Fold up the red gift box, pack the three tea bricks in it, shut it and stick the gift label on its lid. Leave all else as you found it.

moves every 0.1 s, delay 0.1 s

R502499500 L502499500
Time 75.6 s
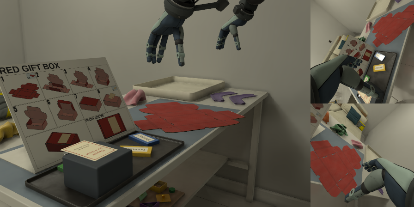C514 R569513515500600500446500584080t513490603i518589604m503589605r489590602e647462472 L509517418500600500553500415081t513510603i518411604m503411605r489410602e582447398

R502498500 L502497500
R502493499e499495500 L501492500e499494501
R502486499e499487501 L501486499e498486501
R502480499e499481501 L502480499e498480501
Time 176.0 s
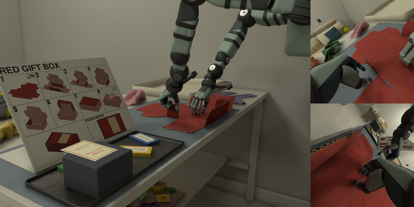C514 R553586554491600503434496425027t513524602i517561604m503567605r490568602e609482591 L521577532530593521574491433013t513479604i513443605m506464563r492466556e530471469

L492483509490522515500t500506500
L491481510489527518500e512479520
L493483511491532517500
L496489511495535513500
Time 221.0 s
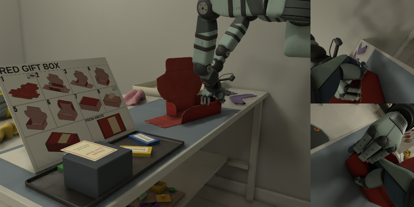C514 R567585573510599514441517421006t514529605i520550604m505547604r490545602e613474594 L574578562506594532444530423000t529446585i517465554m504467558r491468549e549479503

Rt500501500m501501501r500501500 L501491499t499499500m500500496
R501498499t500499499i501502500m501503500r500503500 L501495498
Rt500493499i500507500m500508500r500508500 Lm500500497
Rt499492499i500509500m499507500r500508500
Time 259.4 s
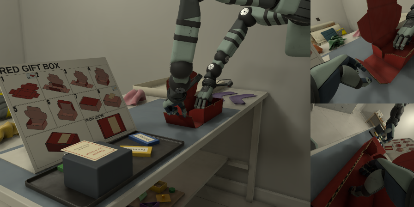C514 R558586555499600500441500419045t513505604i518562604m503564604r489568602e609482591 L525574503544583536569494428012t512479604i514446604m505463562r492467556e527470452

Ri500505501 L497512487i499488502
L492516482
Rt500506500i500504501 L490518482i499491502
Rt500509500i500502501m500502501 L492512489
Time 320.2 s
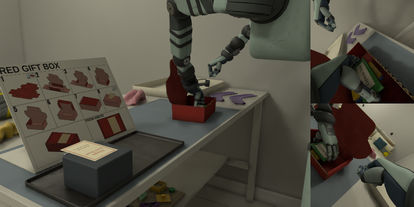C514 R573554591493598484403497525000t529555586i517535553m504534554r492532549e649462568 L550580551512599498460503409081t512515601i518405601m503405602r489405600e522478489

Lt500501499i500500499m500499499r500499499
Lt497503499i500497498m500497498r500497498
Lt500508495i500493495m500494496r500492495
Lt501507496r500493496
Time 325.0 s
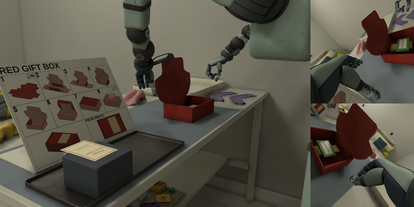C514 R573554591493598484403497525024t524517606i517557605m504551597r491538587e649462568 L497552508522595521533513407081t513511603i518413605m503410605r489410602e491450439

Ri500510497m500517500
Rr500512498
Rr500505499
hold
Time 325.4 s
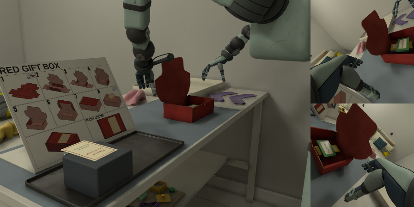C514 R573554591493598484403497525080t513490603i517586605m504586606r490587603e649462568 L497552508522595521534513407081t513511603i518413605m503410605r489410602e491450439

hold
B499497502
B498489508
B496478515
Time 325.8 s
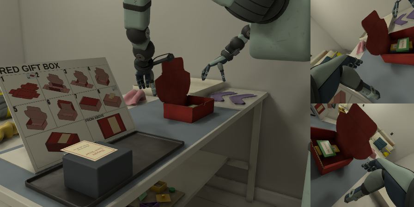C514 R573554591493598484403497524080t513489603i517586605m503589606r490590602e649462568 L497552508522595521534513407081t513511603i518413605m503410605r489410602e491450439

B494468522
B492459528
B492451534
B491445539
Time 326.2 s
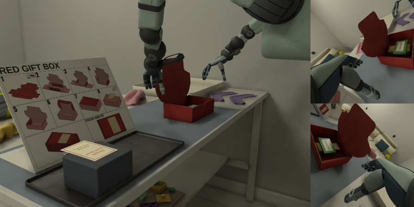C514 R575554596494598483402497517080t513489603i517586605m503589606r490590602e652462577 L506552508520595523540513410081t513511603i518413605m503410605r489410602e503450439

B490441542
B490438543
B490437544
B490438543
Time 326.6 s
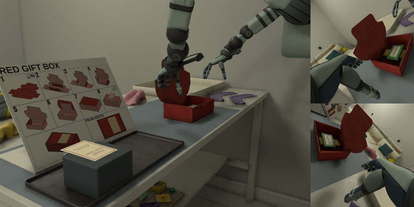C514 R578554606496598483400497505080t513489603i517586605m503589606r490590602e656462597 L520552510517595525551513415081t513511603i518413605m503410605r489410602e525450441

B490440541
B491445538
B492451534
B493459529
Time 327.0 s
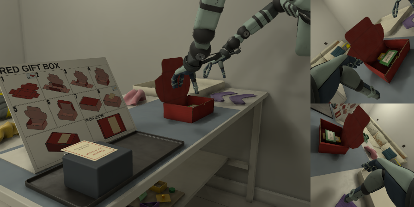C514 R580554616498598482400497494080t513489603i517586605m503589606r490590602e659462617 L532551514514595527560513421081t513511603i518414605m503410605r489410602e548450446

B494468523
B496478516
B497488508
hold
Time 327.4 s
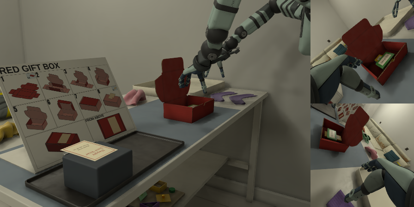C514 R580554622499598482401497487080t513489603i517586605m503589606r490590602e658462629 L540551517512595528566513426081t513511603i518414605m503410605r489410602e560451450

hold
hold
hold
hold
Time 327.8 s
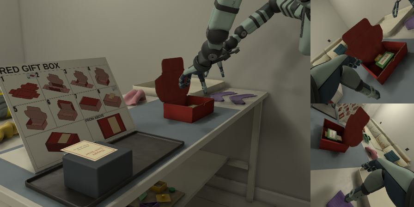C514 R580554622499598482401497487080t513489603i517586605m503589606r490590602e659462629 L540552517513595528566513426081t513511603i518414605m503410605r489410602e561450450

hold
R501499499
hold
hold
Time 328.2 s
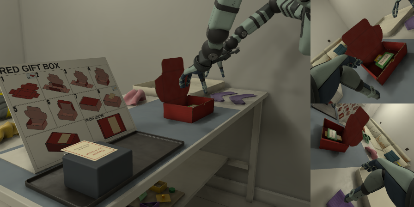C514 R580554622499598482401497487080t513489603i517586605m503589606r490590602e659462629 L540552517512595528566513426081t513511603i518414605m503410605r489410602e561450450

hold
hold
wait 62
R496498491496506501500t500508502i500499500m500497500r500497500 L493504505500495497500t500492501i500502500m500503500r500503500
R490496482491514503500t500511502i500495500m500494500r500493500 L484509512499489493500t500488501i500506500m500507500r500507500
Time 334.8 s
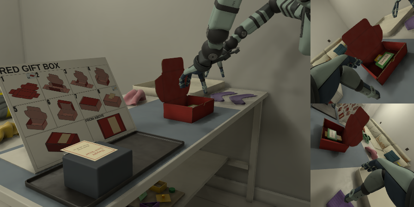C514 R580554622499598482401497487080t513489603i517586605m503589606r490590602e659462629 L540552517512595528566513426081t513511603i518414605m503410605r489410602e561450450

R484496473486522504500t500513501i500493500m500491500r500491500 L474517520498482489500t500487501i500508500m500510500r500509500
R480496467483527505500t500512500i500494499m500489500r500490500 L470524525498479487500t500488500i500508499m500511500r500510500
R478495464481528505500t500509499m500489499r500489500 L481530521498485490500t500493500i500508499m500511500r500511500
R476494466480527505500t500509500i500496499m500489500r500489500 L495531514499493496500t500494500i500509500m500511500r500511500
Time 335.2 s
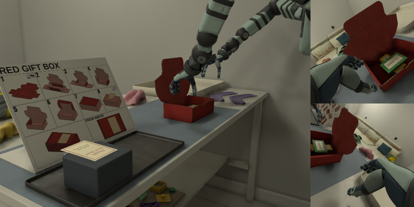C514 R573552611487593466402492517062t513503605i517576607m504580606r490581602e659465630 L530559525520593530582501443063t513497604i517423606m503420605r489419602e558456461

R469493477477522503500i500493500m500489500r500489500 L501525506t500495500i500505500m500505500r500505500
R462494491476516502500t500506500i500490500m500495500r500494500 L501518501i500504500m500505500r500505500
R458500501477508501500i500491500m500495500r500495500 L500514499t500495500m500501500
R460507504481502501500t500503500i500497500m500496500r500497500 L501512498500500500500t500485498i500508499m500504499r500503500
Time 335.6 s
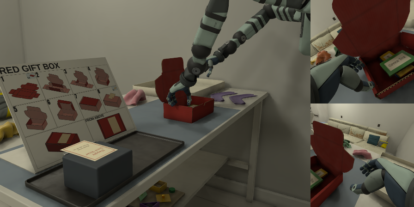C514 R559550601469578445413500549044t513512605i517569606m504567605r490568602e650470629 L529570529522593530586497448048t513490604i517431605m504430605r490429602e555465468

R471511496489499500500t500502500i500498500m500498500 Lt501475496i500512499m500506499
R483512486t500512498i500492499m500496499r500495500 L502512498
R489508483t500501500i500496500m500497500r500497500 L502511498t500482497i499510499m500504500
R492504486t500501500m500499500r500497500 Lt499500500i499503500m500501500
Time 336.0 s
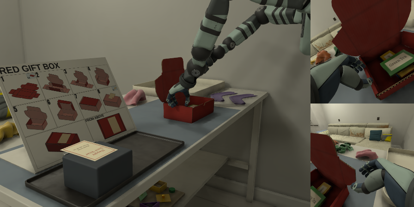C514 R547552600468566432413509549037t513515605i517564606m504564605r490565602e639477625 L528570529521593531586498449034t515482604i518435605m504435604r490432602e555467468

R496499492t501511498i500493499m500496500 Lt498515503i499497501m500500501r500504500
R500499497t499500500i501500500m500499500 Lt498518503i499492502m500496501r500501500
Rt500498500m500499500 Lt498520503i499491502r500499500
Lt498521502i499490501r500498500
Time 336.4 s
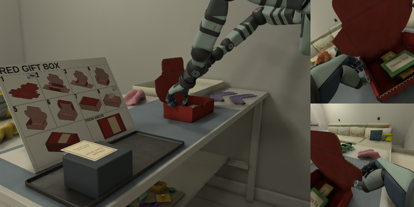C514 R544554595468566433414509550021t513524603i517557605m504560605r490561603e636478624 L528570530520593532586499449025t514474602i518438605m504436605r490434602e555467468

Lt499521502i499490501
Lt499522501i499489500m500499500
R499500500 Lt499522501
R499500500 Lt499522500i499491500
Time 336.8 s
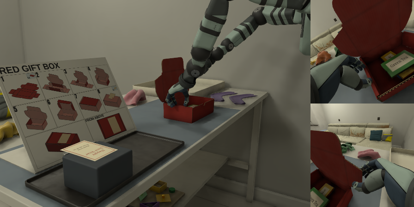C514 R544554595468566433414509550029t513519604i518560605m504561605r490561603e636478624 L528570530520593532586499449036t513482604i518434605m504433605r490432602e555467468

Lt498522500
Li500503500
Lt498506499i500505500
Lt500491500i500508500
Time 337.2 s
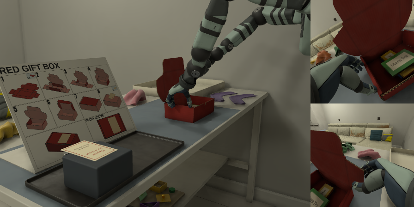C514 R544554595468566433414509550029t513519604i518560606m504561605r490561603e636478624 L528571529520593532586499449062t512502604i518425605m504432605r490432602e555467467

Lt500486501i499510501
R499500501500500501500t500502501i500496500m500497501r500496500 Lt501484501i499510501
R498500503501499501500t500504501i500494500m500496501r500494500 Lt501485500i499511500
R498500503501498501500t500504500m500495500r500494500 Lt501486499i499513500
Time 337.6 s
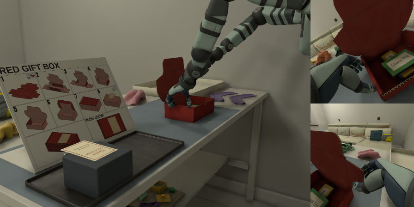C514 R544554595468566433414508550028t513519604i518560606m504560605r490560603e636478624 L528571529520593532586499449055t512497604i518426605m504432605r490432602e555467467

R499500502t500506500i500494500m500494500r500494500 Lt501487499i499514499
Rt500505500i500494500m500494500r500494500 Lt501489499i499515499
Rt500504500i500494500m500494500r500494500 L507509498i499515499
Rt500505500i500494500m500494500r500494500 Lt501495500i499515499
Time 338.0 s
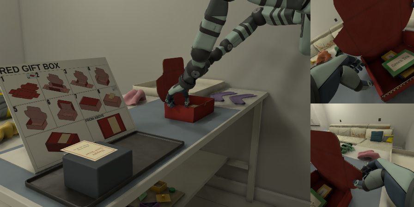C514 R543555596468567433413507548015t513525605i518552606m504553606r490553603e636478624 L527571529520593532586499449043t512486604i518428605m504432605r490432602e555467467

Rt499505500i500494500m500494500r500494500 Lt501497500i499515499
Rt499505500i499493500m500494500r500494499 Lt501499500i499515499
Rt500503499m500496499r500495499 Li499515499
R501499500500502500500t501509497i499495498m500498498r500495500 Lt501501501
